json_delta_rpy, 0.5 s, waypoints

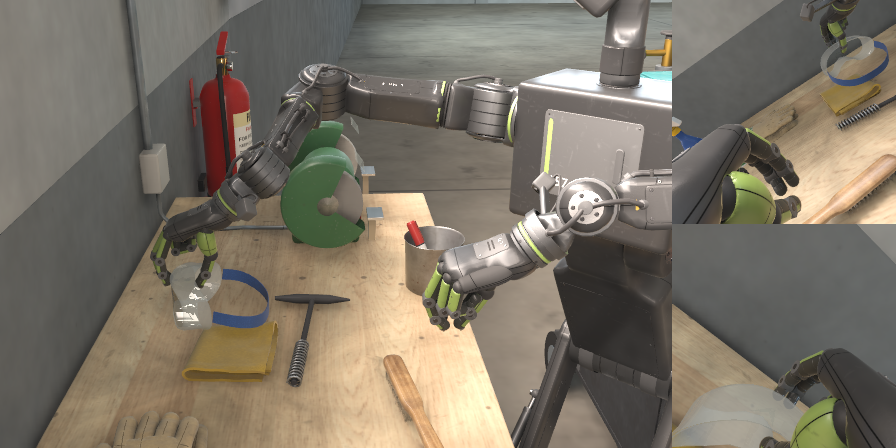R 601 -435 122, 15 -14 -98, 73 -66 20, 35, tips 16 19 124, 24 70 125, 7 69 126, -10 42 56, -22 42 51. L 497 25 182, 5 -23 -97, -69 70 -20, 6, tips 15 -36 125, 24 -57 125, 6 -57 125, -10 -40 66, -22 -39 60. Camera 1171 486 648, -66 -65 -38, -70 71 -2

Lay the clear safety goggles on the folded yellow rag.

{"right": {"position": {"x": 16.5, "y": 53.8, "z": -10.6}, "rotation": {"roll": 0.1, "pitch": 0.1, "yaw": -4.2}, "grip": 0.21, "thumb": {"thumb_x": 0.8, "thumb_y": 19.3, "thumb_z": -4.1}, "index": {"index_x": -1.0, "index_y": -8.5, "index_z": -1.9}, "middle": {"middle_x": -0.4, "middle_y": -10.0, "middle_z": -3.3}, "ring": {"ring_x": -0.2, "ring_y": 0.2, "ring_z": -0.2}, "little": {"little_x": 0.4, "little_y": 0.0, "little_z": -0.1}}, "left": {"position": {"x": 0.1, "y": 0.5, "z": 0.1}, "rotation": {"roll": -0.1, "pitch": 0.0, "yaw": 0.0}, "thumb": {"thumb_x": -0.2, "thumb_y": 0.4, "thumb_z": -0.3}, "ring": {"ring_x": -0.1, "ring_y": -1.0, "ring_z": -1.1}, "little": {"little_x": 0.2, "little_y": 0.1, "little_z": 0.0}}}
